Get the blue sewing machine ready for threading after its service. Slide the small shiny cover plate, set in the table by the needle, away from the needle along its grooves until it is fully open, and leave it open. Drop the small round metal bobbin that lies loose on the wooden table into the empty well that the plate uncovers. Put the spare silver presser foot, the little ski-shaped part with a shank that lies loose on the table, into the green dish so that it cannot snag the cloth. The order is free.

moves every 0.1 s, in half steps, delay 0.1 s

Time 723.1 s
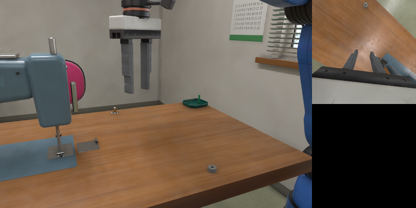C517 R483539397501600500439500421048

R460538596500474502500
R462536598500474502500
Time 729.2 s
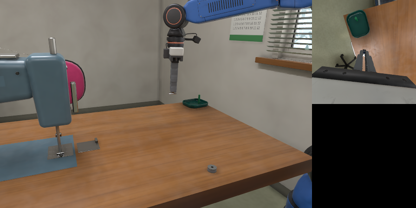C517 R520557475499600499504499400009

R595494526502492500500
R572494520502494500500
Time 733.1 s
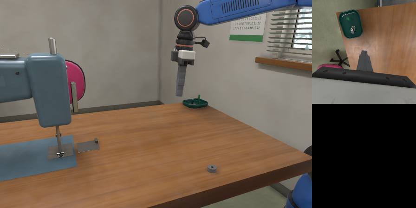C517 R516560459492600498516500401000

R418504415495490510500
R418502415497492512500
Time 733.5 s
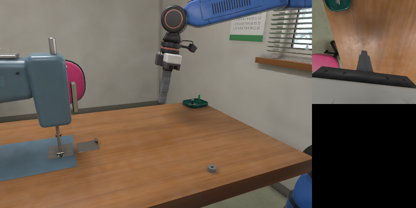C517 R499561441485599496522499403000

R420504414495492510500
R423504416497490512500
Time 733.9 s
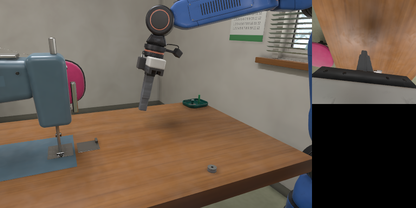C517 R482562424479597493529499404000

R422504414495492510500
R425504416495492512500
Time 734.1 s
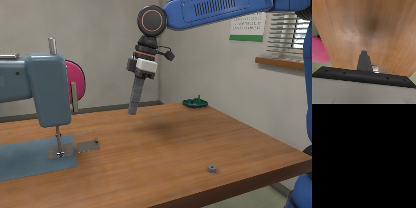C517 R474563415476597492532499405000

R425504420497492512500
R431504426497492510500
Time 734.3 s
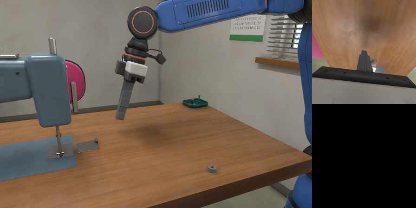C517 R466564406473596490534499406000

R447502444497494508500
R467498465
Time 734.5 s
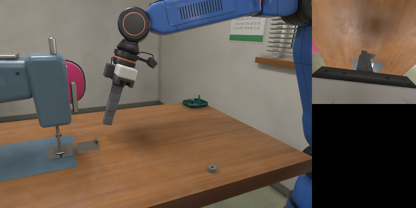C517 R458564399470595488537500407000

R484496481498498504500
R493496491
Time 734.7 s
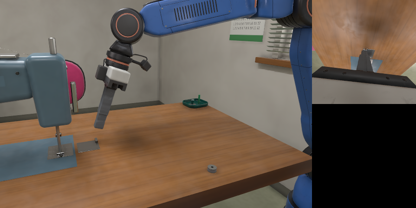C517 R455565396469594487538500407000

R500496496
R500496498
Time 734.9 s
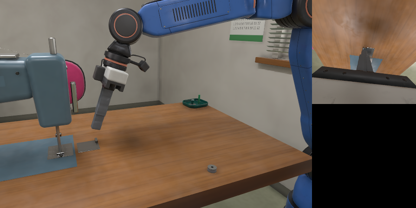C517 R455564395469594487538500408000

hold
hold
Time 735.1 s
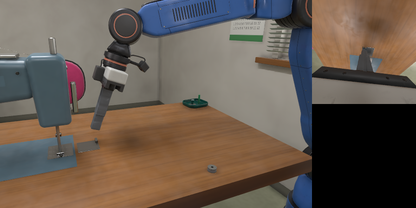C517 R455564395469594487538500408000

hold
R502496498
hold
R504496500
hold
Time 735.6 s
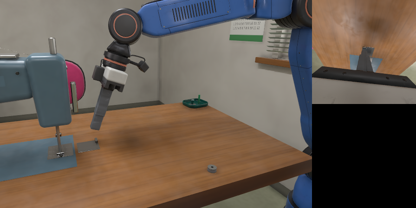C517 R455565395469594487538500408000

hold
hold
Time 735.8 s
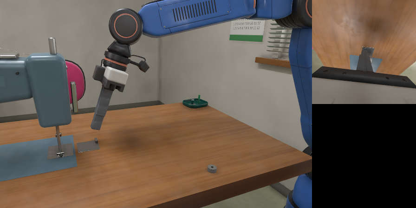C517 R455565395469594487538500408000

R487506493
R475518486
R475526486
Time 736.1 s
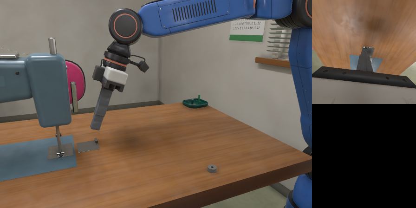C517 R453566394469594487538500408000

R485522491
R496518498
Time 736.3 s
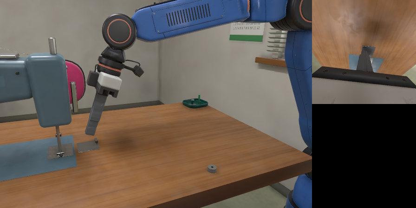C517 R450569393469594487538500408000

R504518502
R514510505
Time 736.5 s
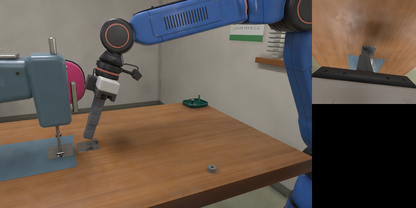C517 R450572393469594487538500408000

R523500506
R527494510
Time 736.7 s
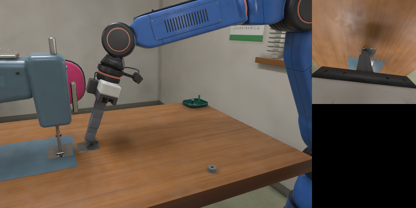C517 R452573393469594487538500408000

R533496511
R539496515
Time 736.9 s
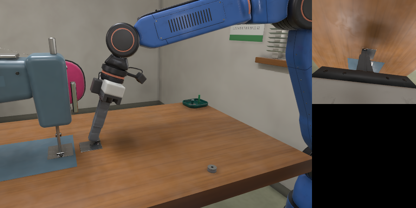C517 R454573395468594487538500408000

R544496516
R541496515
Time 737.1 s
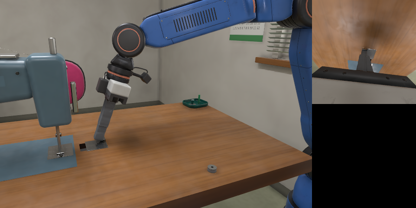C517 R458573396468594487538500408000

R535496511
R521496506
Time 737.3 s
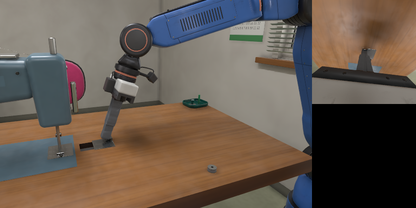C517 R463573398468594487538500408000

R508496503
hold
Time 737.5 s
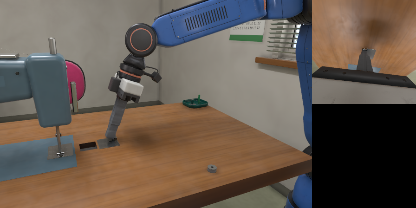C517 R464573398468594487538500408000

hold
hold
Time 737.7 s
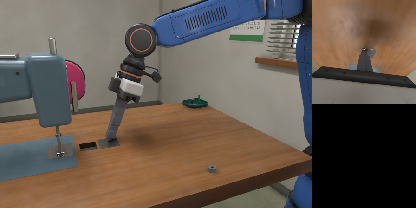C517 R464573399469594487538500408000

hold
R504496500
R508496501
R512496503
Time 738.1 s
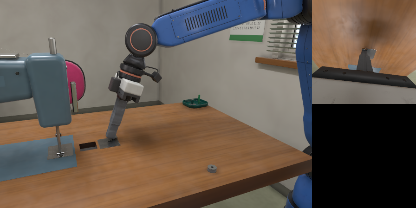C517 R464573399469594487538500408000

R512496505
R502496500
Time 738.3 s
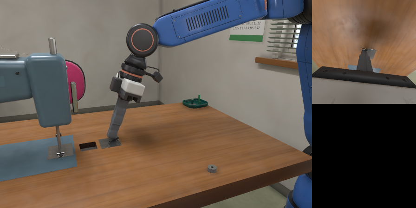C517 R465573399468594487538500408000

hold
hold
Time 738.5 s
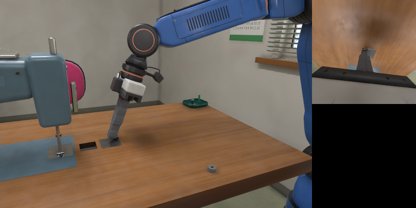C517 R465573399468594487538500408000

R502494500
hold
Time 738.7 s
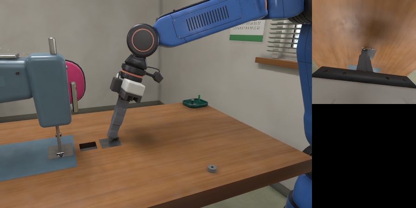C517 R465573399468594487538500408000

hold
R504494498
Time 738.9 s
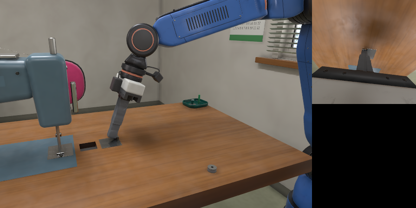C517 R465573399469594487538500408000

R507478493
R517462487500500500540
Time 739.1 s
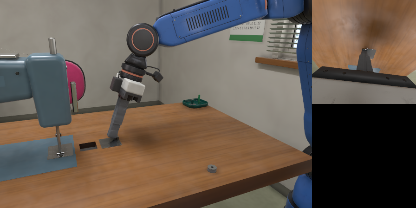C517 R465572399469594487538500408000

R546454472500500500540
R575460458500500500540
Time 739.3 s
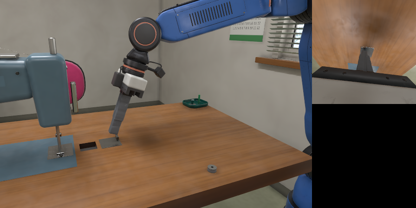C517 R469567396469594487538500408000

R592474450500500502540
R596488450500500500529
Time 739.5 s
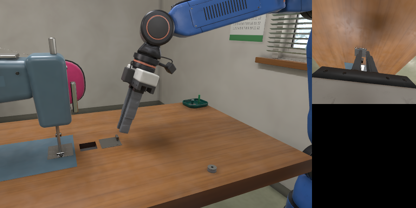C517 R479564391468594487538500407040

R600496447
R600496443
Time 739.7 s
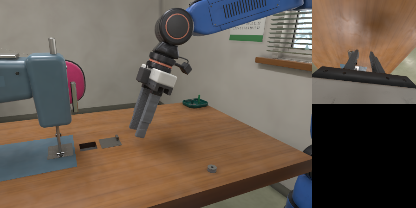C517 R489564385468594487538500407045

R602494443
R602494443
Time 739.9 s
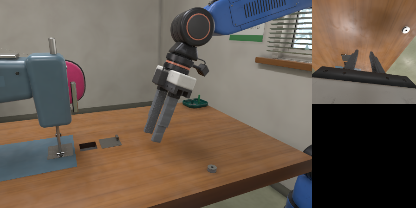C517 R500564379468594487538500407045

R600496445
R598498446
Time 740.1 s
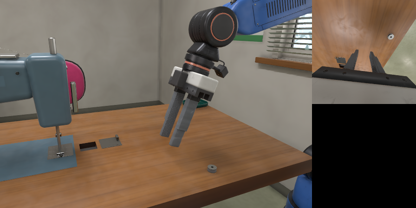C517 R510564374468594487538500407045

R594496446
R588492450
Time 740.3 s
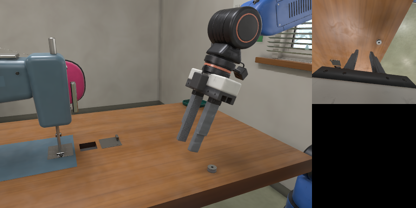C517 R520564368468594487538500407045

R565492462
R542494476
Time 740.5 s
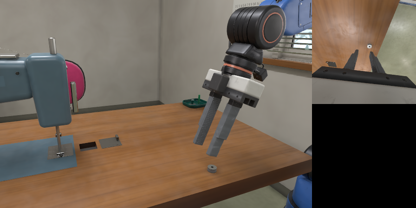C517 R528563364468594487538500407045

R521498486
R509498493
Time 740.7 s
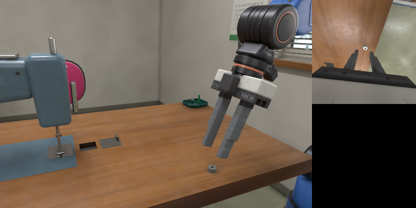C517 R531563363468594487538500407045

R504498496
hold
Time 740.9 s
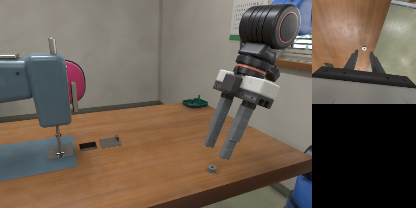C517 R531563362468594487538500407045

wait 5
R500498500
hold
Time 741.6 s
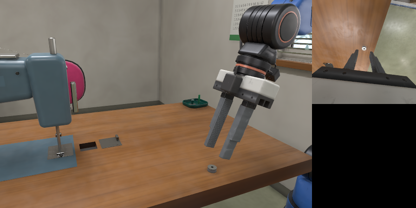C517 R531563362469594487538500408045

hold
R502498498
R500502498
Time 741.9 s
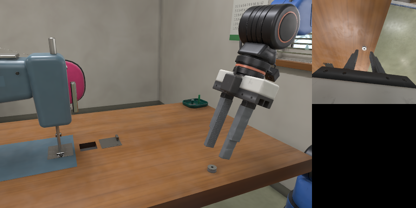C517 R531563362469594487538500408045

R498514498
R494530497
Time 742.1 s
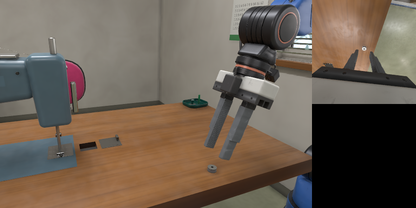C517 R531565362469594487538500408045

R490536495
R490536495
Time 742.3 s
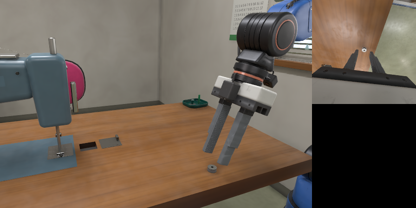C517 R529569362469594487538500408045

R494528497
R498516498
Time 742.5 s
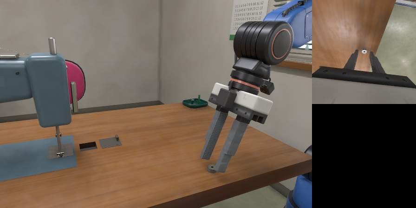C517 R529573362469594487538500408045

R500506498
hold
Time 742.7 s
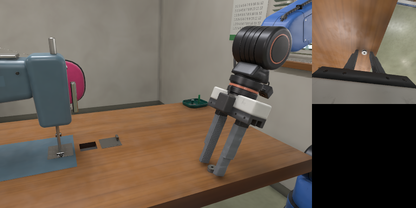C517 R529574362469594487538500408045

hold
R502496500500500500464
hold
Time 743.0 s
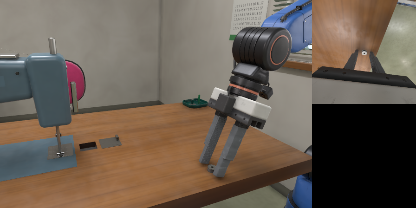C517 R529574362469594487538500408045

hold
hold
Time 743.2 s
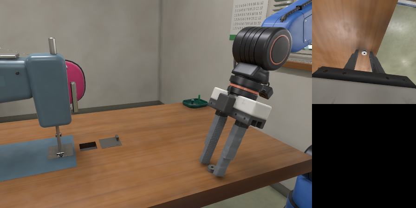C517 R529574362469594487538500408019

hold
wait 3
R490476503
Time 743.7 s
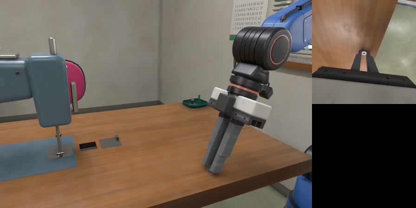C517 R529574362469594487538500408019

R477456508
R451448518
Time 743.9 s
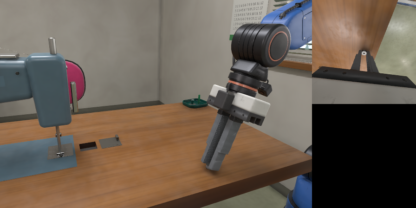C517 R526569363469594487538499408019

R426454526
R409474534
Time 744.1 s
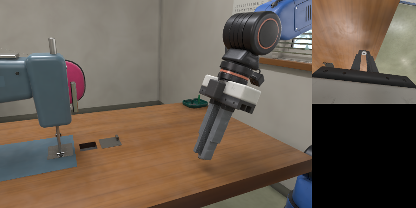C517 R519564365469594486538499408019

R401492535
R399500537
